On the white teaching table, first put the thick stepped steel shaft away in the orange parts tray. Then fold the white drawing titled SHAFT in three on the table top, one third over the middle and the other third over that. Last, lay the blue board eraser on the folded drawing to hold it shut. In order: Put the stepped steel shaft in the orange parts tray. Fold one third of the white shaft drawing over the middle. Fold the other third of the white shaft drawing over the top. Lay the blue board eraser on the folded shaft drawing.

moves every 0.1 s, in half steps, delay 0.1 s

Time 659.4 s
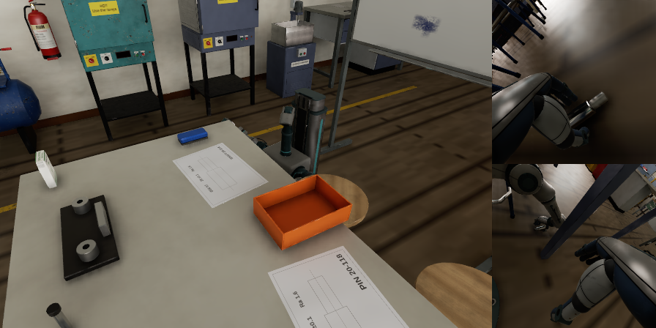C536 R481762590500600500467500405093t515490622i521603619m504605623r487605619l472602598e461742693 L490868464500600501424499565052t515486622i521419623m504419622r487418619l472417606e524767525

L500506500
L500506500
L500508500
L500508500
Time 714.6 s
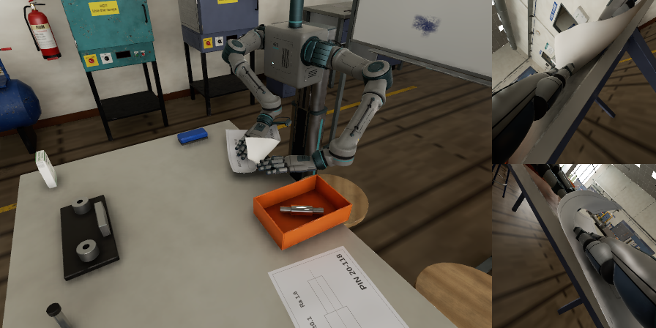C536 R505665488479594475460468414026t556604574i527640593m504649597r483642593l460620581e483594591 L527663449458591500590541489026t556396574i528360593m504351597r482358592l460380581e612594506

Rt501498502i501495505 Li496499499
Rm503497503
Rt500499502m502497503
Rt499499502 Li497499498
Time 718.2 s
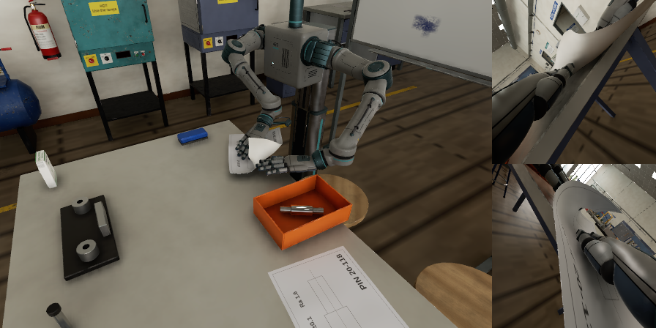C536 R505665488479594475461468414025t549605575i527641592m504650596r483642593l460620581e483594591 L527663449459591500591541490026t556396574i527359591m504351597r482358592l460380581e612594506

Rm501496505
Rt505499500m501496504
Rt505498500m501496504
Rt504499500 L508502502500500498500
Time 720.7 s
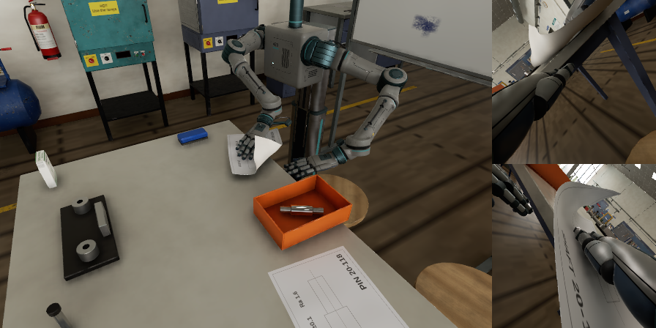C536 R506665488479594474461468414026t555604574i527640592m505650597r483642593l460620581e483594591 L552677467467594497594533510026t556396574i527359591m504351597r482358592l460380581e639609531

hold
hold
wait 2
R494512504506492498500
R488512505506482498500
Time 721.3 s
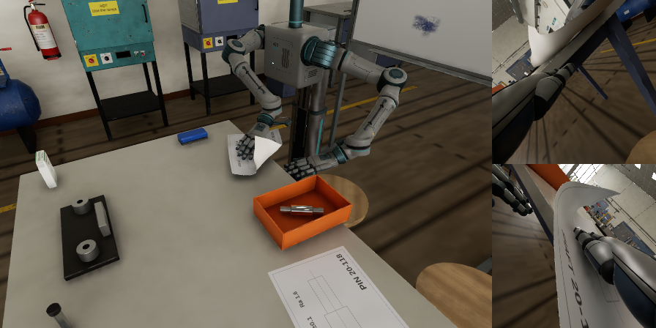C536 R506665488479594474462468413026t555604574i526640592m504650597r483642593l460620581e483594591 L552677467467594497594533510026t556396574i527359591m504351597r482358592l460380581e639609531

R484510507506478498500m499496504
R484510507506478498500
R484512505506478498500
R486512505506478496500
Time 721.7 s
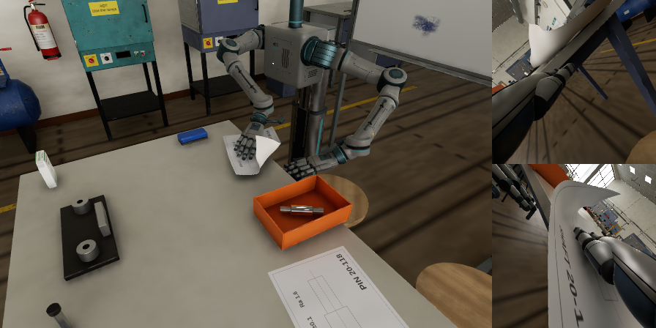C536 R502665489483594471476468408026t555604574i527640592m504649597r483642593l460620581e476594595 L552677467467594497594533510026t556396574i527359591m504351597r482358592l460380581e639609531

R486512505506478496500
R484512503506480498500
R484512503506480500500
R484512503506480498500
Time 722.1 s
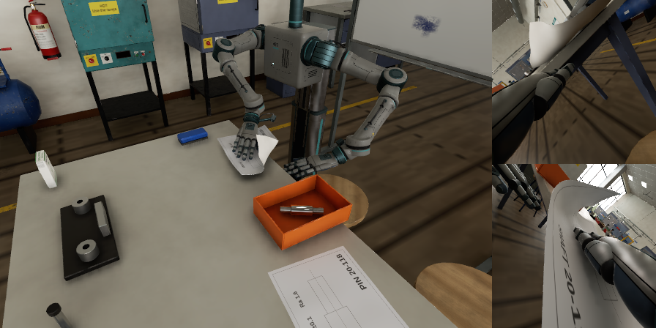C536 R499665489488594469491468406026t555604574i527640592m504650597r483642593l460620581e471594599 L552677467467594497594533510026t556396574i527359591m504351597r482358592l460380581e639609531

R490512501506486498500i502493508
hold
hold
Rm499497504
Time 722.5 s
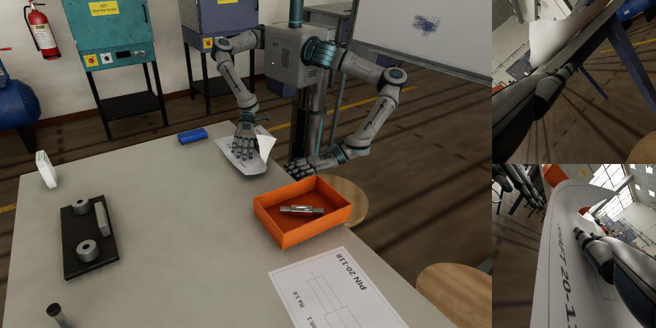C536 R498665489491594468498468405026t555604574i527640592m504649597r483642593l460620581e469594601 L552677467467594497594533510026t556396574i527359591m504351597r482358592l460380581e639609531

R500512502i501493507
hold
hold
hold
hold
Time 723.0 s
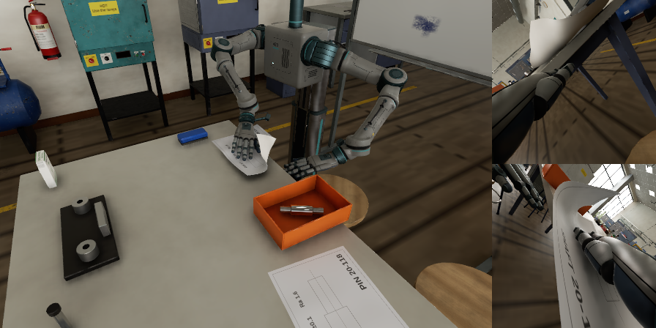C536 R498665489491594468498468405026t555604574i527640592m505650597r483642593l460620581e468594601 L552677467467594497594533510026t556396574i527359591m504351597r482358592l460380581e639609531

hold
R500500502
R500488502506502500500e502484498
R502482506506506500500e500484500
R505480512504512500500m500501498e500482500
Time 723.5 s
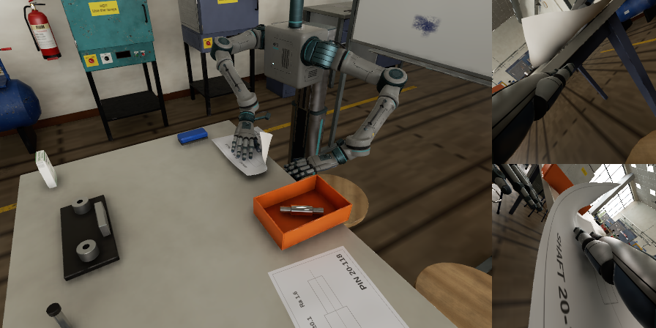C536 R498663489490595469497469405023t555604574i528637596m504647600r483642593l460620581e468593601 L552677467467594497594533511026t556396574i527359591m504351597r482358592l460380581e639609531

R509484518502520500500i500501499m501503497e506476494
R513492523502528500500i499505495e513480489
R515496525502532500500i499506494e515482489
R515498527502532502500m500500499e519484485
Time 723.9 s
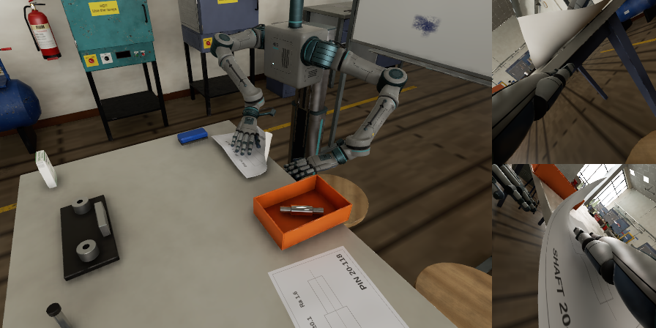C536 R499660493486595473484471406024t555604574i528636597m504649598r483642593l460620581e469589601 L552677467467594497594533511026t556396574i527359591m504351597r482358592l460380581e639609531

R513498527502532502500m500501499
R513498525502528502500
R507498514502518500500
hold
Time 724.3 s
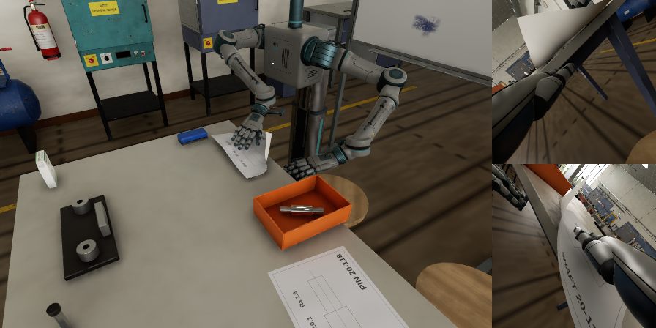C536 R502660499480595477462471412026t555604574i527640593m505650597r483642593l460620581e473585598 L552677467467594497594533511026t556396574i527359591m504351597r482358592l460380581e639608531

hold
Rm500499500
R502502500
R502506500
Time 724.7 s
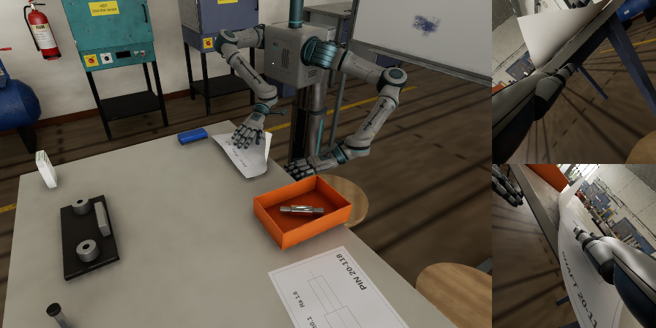C536 R502660500480596478460472413026t555604574i527640592m505650597r483642593l460620581e474585597 L552677467467594497594533510026t556396574i527359591m504351597r482358592l460380581e639608531

R500510500
R500512500m500500501
R500512500
R500510500m500501500
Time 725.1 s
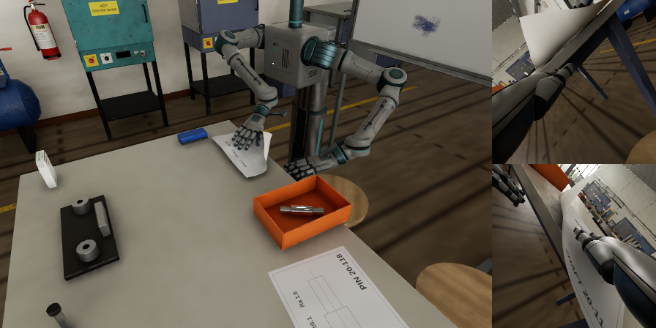C536 R502662500480596479460472413026t555604574i527640592m505649597r483642593l460620581e474586597 L552677467467594497594533511026t556396574i527359591m504351597r482358592l460380581e639608531

R500510500
R500510500
R500510500
R500510500
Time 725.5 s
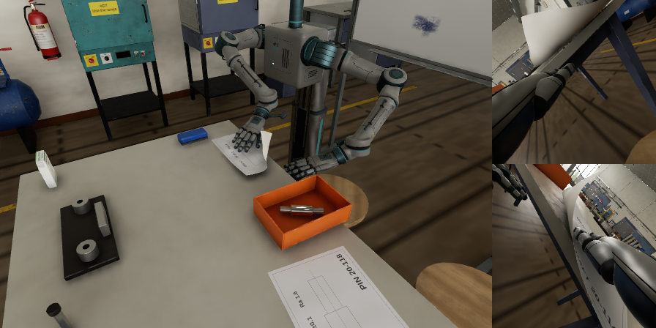C536 R502664500480595478460472413026t555604574i527640592m505650597r483642593l460620581e475587596 L552677467467594497594533511026t556396574i527359591m504351597r482358592l460380581e639608531

R500512500
R500512500m500499501
R498514500502500500500
R498500500502500500500i500497503m500497502
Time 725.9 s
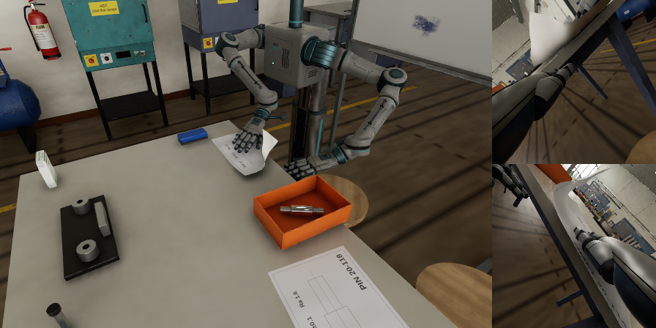C536 R502665500479595477460471413028t555604574i527642590m504652595r483642593l460620581e475588596 L552677467467594497594533510026t556396574i527359591m504351597r482358592l460380581e639608531

Ri500496504m500497503
Ri500496504
Rm501498503
hold
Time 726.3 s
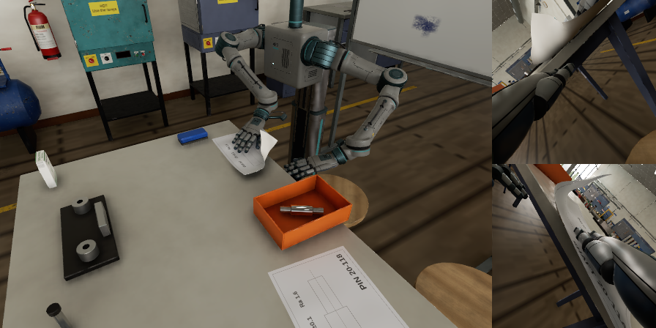C536 R502665500479595477460470413026t555604574i527641591m504650596r483642593l460620581e475588596 L552677467467594497594533511026t556396574i527359591m504351597r482358592l460380581e639609531

Ri500497504
hold
hold
hold
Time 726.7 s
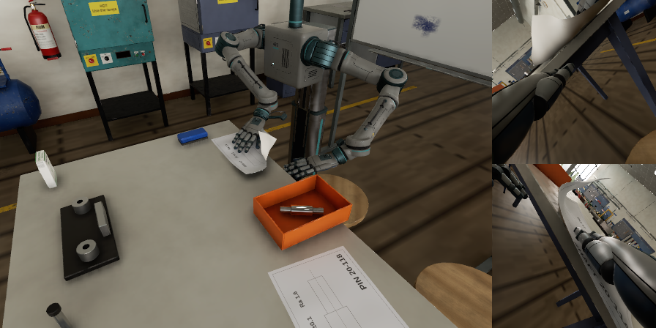C536 R502665500479595477460470413026t555604574i527640592m504650597r483642593l460620581e475588596 L552677467467594497594533510026t556396574i527359591m504351597r482358592l460380581e639608531

Ri499497504
hold
L504474498
R500508500 L512430497
L510406497500504492500
R500510502 L500402498499510480500
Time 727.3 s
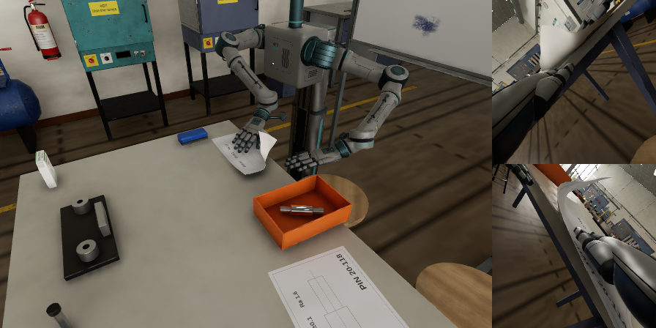C536 R502665500479595477460470413026t555604574i526641591m504650596r483642593l460620581e475588596 L554667467467594497594533510026t556396574i527359591m504351597r482358592l460380581e640607533

Ri500496505m501498503 L490406499500514470500
L486408499500514466500
Ri500495506 L486410499500514466500
L486408499500516468500
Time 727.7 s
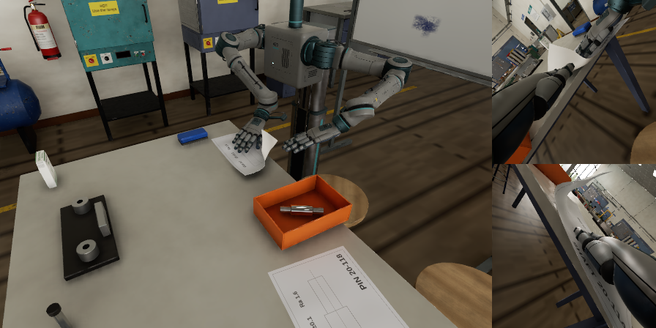C536 R502665500479595476460469414027t555604574i526641591m504651596r483642593l460620581e475588596 L553646467488599498599512501026t556396574i527359591m504351597r482358592l460380581e639597530

Rm501498502 L484410499500516468500
Ri500494506 L482412499500514466500
Rm501497503 L470420500498514466500
L452432504498516468500
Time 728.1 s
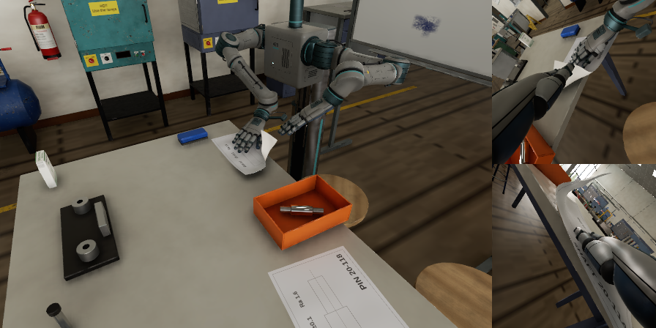C536 R502665500478595476460469414027t555604574i526641591m504650596r483642593l460620581e475588596 L550627467513599498599487490026t556396574i527359591m504351597r482358592l460380581e631593520

Ri500494507 L433452509497516472500
L419470510495514474500
Rm502497504 L417488510495512478500
Ri501494507 L421502510497512480500
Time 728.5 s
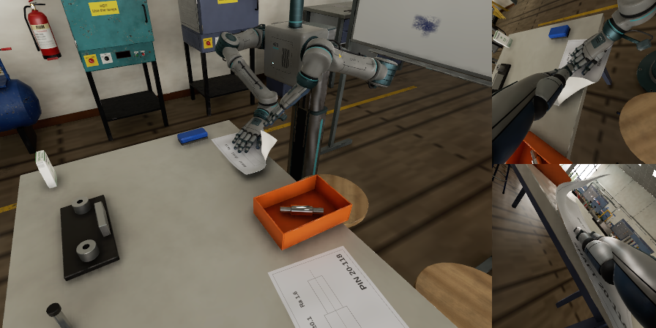C536 R502665500478595476460469414026t555604574i527641591m504650596r483642593l460620581e475588596 L536617469532594492592467480026t556396574i527359591m504351597r482358592l460380581e614590507

L448524507497508484500
L476546503496504492500
Ri500493508m501496504 L500558498
L512558495500500498500
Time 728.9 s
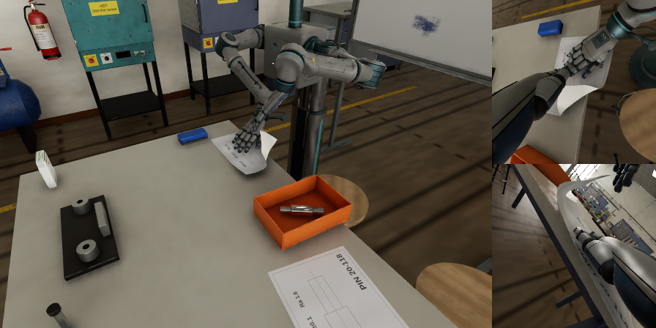C536 R502665500479595476460469414026t555604574i527641591m505650597r483642593l460620581e475588596 L527623470541590489587457476026t556396574i527359591m504351597r482358592l460380581e602589502

L522544491500500500500
L537522488502500506500
Rm501497504 L549508484502500508500
L553504485502500508500
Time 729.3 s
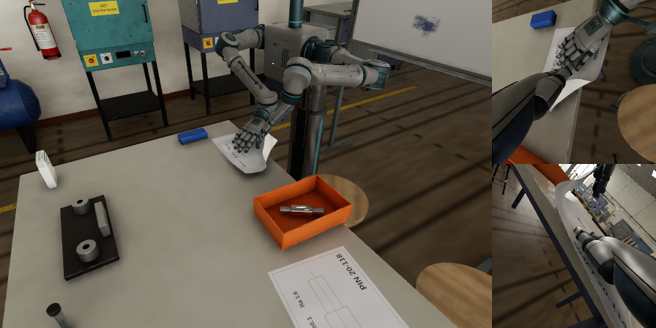C536 R502665500479595476460469414026t555604574i527640592m505649597r483642593l460620581e475588596 L533631468540591489588459476026t556396574i527359591m504351597r482358592l460380581e608591504

Ri499493507m500497503 L539502488502500506500
hold
hold
L498502498
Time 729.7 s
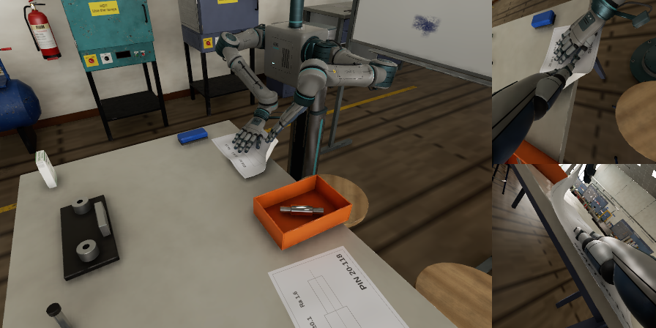C536 R502665500478595476460469414026t555604574i527640592m504649597r483642593l460620581e475588596 L539631466536593490589462476026t556396574i527359591m504351597r482358592l460380581e614591507

Ri500493508
R500510502506500498500
Rm501498503 L504506496502500502500
L518518493503500510500
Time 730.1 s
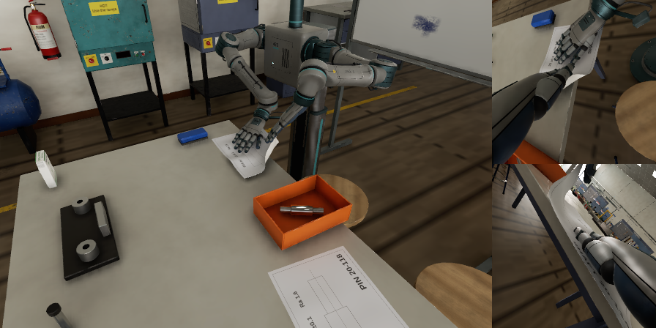C536 R502665500478595476460469414026t555604574i526640592m504649597r483642593l460620581e475588596 L540631466536593490589462476026t556396574i527359591m504351597r482358592l460380581e614591507

L531530490505500514500
L537536488505500516500
L535536488505500516500
L531538490505500516500
